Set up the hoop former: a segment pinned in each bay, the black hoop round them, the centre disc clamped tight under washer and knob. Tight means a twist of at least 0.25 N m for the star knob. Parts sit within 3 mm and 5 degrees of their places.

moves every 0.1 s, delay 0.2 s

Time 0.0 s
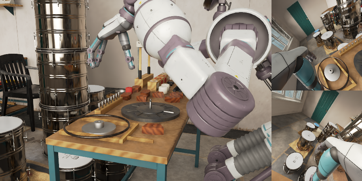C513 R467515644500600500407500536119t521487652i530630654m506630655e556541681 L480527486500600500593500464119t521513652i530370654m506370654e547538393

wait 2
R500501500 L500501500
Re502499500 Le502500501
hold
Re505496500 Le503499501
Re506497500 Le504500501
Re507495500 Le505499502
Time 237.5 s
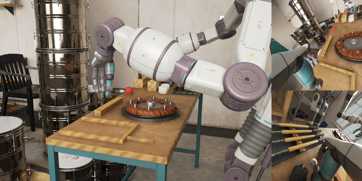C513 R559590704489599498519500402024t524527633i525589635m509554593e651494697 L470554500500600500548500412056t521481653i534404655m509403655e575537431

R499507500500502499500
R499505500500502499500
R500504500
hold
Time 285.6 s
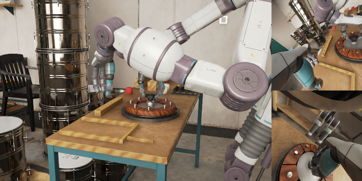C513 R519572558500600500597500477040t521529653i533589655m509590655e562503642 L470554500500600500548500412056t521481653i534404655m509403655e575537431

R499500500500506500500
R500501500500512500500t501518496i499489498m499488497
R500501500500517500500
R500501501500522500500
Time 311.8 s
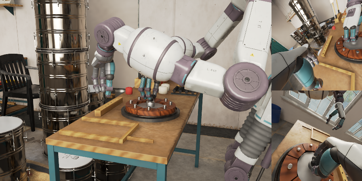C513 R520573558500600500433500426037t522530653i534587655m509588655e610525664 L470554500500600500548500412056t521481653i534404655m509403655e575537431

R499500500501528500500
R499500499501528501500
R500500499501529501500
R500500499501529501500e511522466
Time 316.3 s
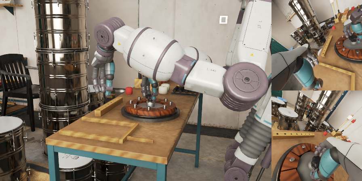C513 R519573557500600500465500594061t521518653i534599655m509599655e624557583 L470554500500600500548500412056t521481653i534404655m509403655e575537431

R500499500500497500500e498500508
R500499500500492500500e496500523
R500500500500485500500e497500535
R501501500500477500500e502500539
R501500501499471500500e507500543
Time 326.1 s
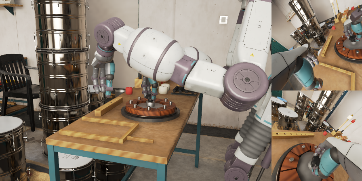C513 R519573557500600500465500594037t520529653i535586655m509588655e625557583 L470554500500600500548500412056t521481653i534404655m509403655e575537431

Rt504516496i498493498m500494498
Rt501505499i500498500m501498500
Rt499500500i501500500m501500500
Rt500499500i500501500m500501500
Rm500501500
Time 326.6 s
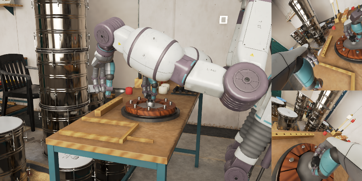C513 R519573557500600500466500594039t520528653i535586655m509588655e625557582 L470554500500600500548500412056t521481653i534404655m509403655e575537431

Rt500499500i500501500m500501500
Rt500498500i500503500m500503500
Rt500497500i500503500m500504500
Rt500498500
Ri500502500m501500500
Rt501499500i500502500m500500499
Rt501496500i499505500m500503500
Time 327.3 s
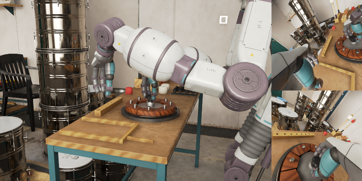C513 R519573557500600500465500594047t520524653i535591655m509593655e625557582 L470554500500600500548500412056t521481653i534404655m509403655e575537431

R500499500m500503500
hold
Rt501499500
hold
Rt501499500i500501500m500501500
Rt500496500i500504500m500504500
hold
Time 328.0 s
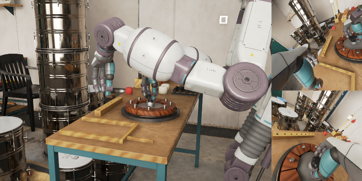C513 R519573557500600500465500594054t521521653i534595655m509595655e624557582 L470554500500600500548500412056t521481653i534404655m509403655e575537431

hold
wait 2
R500500500500499500500
R500500500500494500500e497500516
R500500500500488500500e495500532
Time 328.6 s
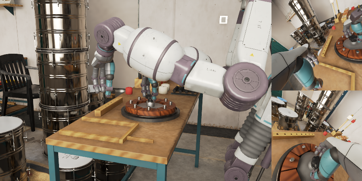C513 R519573557500600500465500594062t521517653i534599655m509599655e624557582 L470554500500600500548500412056t521481653i534404655m509403655e575537431

R500500501500481500500e499500540
R501501501500475500500e505500541
R501500501499468500500e509499546
R502500501499464500500e510496552
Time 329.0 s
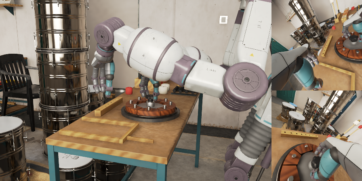C513 R519573557500600500446500584062t521517653i534599655m509599655e623557593 L470554500500600500548500412056t521481653i534404655m509403655e575537431

R501499501499462500500e508493556
R501499501499461500500e510492550
R501500501499461500500e510491548
R501500501498461500500e504486551
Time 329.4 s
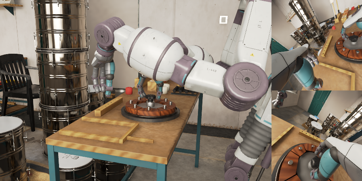C513 R519573557500600501412500548062t521517653i534599655m509599655e626555613 L470554500500600500548500412056t521481653i534404655m509403655e575537431

R500500502498461500500e497480555
R500499502498461500500e492476554
R500499502498462500500e487473552
R500500502498462500500
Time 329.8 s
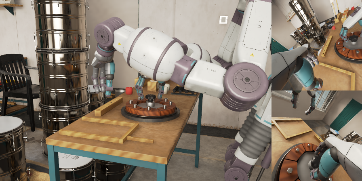C513 R520573557500600502400500494062t521517653i534599655m509599655e627550633 L470554500500600500548500412056t521481653i534404655m509403655e575537431

R500500502498461499500
R499499502498461499500
R498499502498461499500
R499499501498461499500
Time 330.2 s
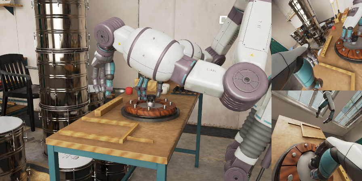C513 R520573558500600502418501443062t521517653i534599655m509599655e620538653 L470554500500600500548500412056t521481653i534404655m509403655e575537431

R499499501499462499500
R499500501499462499500
R498500501499461499500
R498499501499461499500
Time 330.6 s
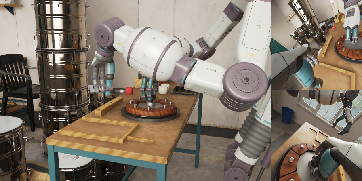C513 R520573558499600501460501408062t521517653i534599655m509599655e607525663 L470554500500600500548500412056t521481653i534404655m509403655e575537431

R498499500499461498500
R498499499500461498500
R498499499500461499500
R498500499500462499500
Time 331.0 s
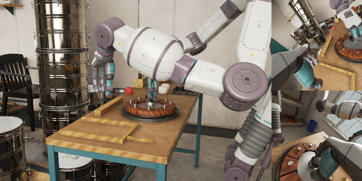C513 R519573559499600500514500401062t521517653i534599655m509599655e593517663 L470554500500600500548500412056t521481653i534404655m509403655e575537431

R499500499500462499500
R499500499501461499500
R498499499501461499500e461478476
R498499499501462499500e463477476
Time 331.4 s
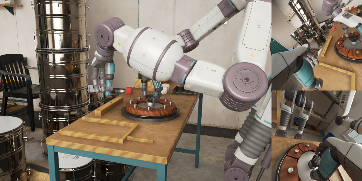C513 R519573559499600499563500423062t521517653i534599655m509599655e579512654 L470554500500600500548500412056t521481653i534404655m509403655e575537431

R498499499501465500500
R500500498501469500500
R500500499501476500500
R499499499501483500500
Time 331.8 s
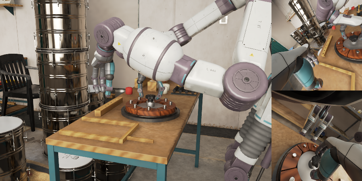C513 R518573558500600499593500464062t521517653i534599655m509599655e566505645 L470554500500600500548500412056t521481653i534404655m509403655e575537431

R500500499501491500500
hold
hold
R500500500
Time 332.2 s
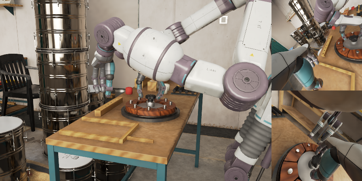C513 R518573558500600500599500484062t521517653i534599655m509599655e561503640 L470554500500600500548500412056t521481653i534404655m509403655e575537431

Rt500503500i500498500m500498500
Rt500506500i500495500m500494500
Rt500510500i500491500m500491500
Rt500511500i500490500m500489500
Rt500510500i500489500m500493500
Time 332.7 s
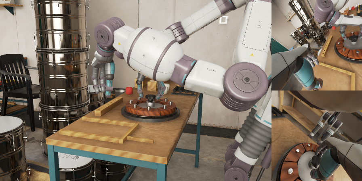C513 R518573558500600500599500484055t521521653i533596655m509595655e561503640 L470554500500600500548500412056t521481653i534404655m509403655e575537431

Rt500509500i500500499m500501499
Ri500498499m500498499
Rt501504499i499494499m500493498
Rt501511497i499488498m499488497
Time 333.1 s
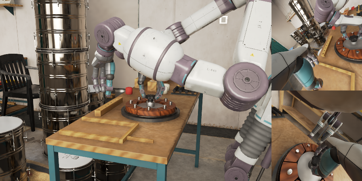C513 R518573558499600500599500484041t521530654i534590655m509592655e561503640 L470554500500600500548500412056t521481653i534404655m509403655e575537431

Rt502516495i498485497m499485496
R499500501500501500500t502517495i499487497
R498500500500504500500t502519495i499487497
R498500500500509500500
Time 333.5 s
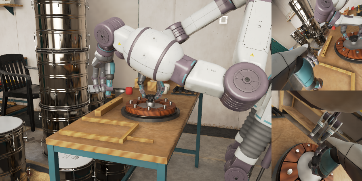C513 R519573558500600500599500484038t521531653i534588655m509590655e561503640 L470554500500600500548500412056t521481653i534404655m509403655e575537431

R499500501500515500500
R499500501500520500500
R499500501500524500500e515506516
R499500501500527500500e518507519
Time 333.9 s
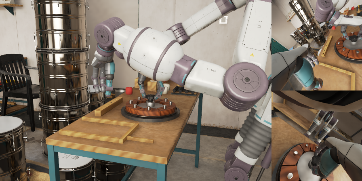C513 R519573558500600500595500469037t521531653i535588654m509590655e563504642 L470554500500600500548500412056t521481653i534404655m509403655e575537431

R499500501499529500500e522509521
R499500501499530501500e524510521
R499500501499530501500
R499500501499530500500
